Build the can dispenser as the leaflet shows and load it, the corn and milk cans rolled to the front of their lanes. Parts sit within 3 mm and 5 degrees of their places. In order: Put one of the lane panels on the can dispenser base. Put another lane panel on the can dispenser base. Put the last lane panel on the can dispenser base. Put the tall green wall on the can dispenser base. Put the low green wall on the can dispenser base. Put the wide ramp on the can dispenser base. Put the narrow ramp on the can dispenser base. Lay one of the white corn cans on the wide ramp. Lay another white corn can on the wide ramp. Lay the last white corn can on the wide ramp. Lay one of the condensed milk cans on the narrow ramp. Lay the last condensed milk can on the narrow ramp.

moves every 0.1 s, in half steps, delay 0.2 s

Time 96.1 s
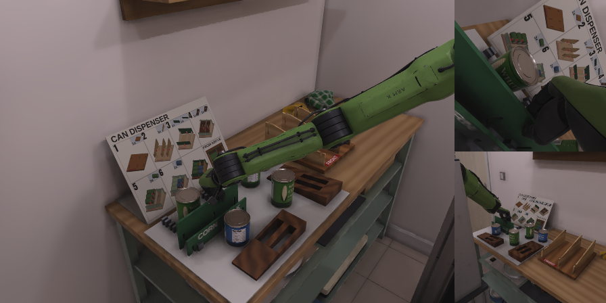C531 R487661451527591530427499568001t514538624i523553625m505554625r490541558e563600441

R502498500r500498501
hold
Rr500498501
hold
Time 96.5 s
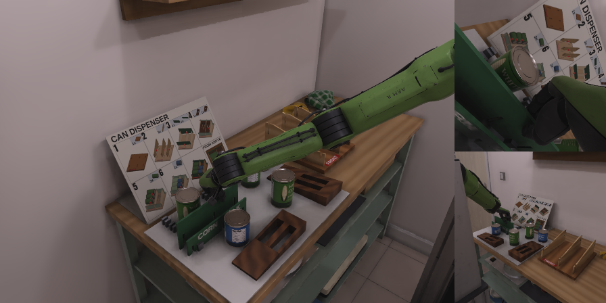C531 R487661451527591530427499569001t514538624i523553625m505554625r490539558e563600441

R500500500
Rr500499500
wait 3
R500498498
R500490498e500492500
R500478500e500478502
R500462500e500466502
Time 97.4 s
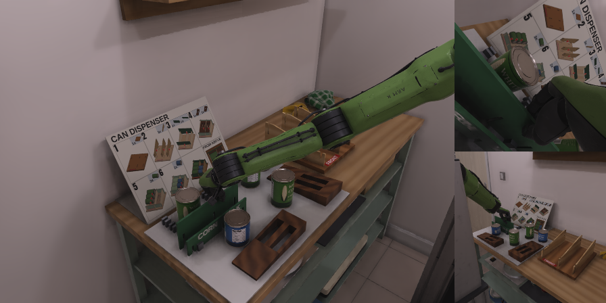C531 R487660451527591530427499569001t514538624i523553625m505554625r490538559e563599441

R502450500e501458504
R502446500e501454504
R500448500e500454502
R500452500e500456500
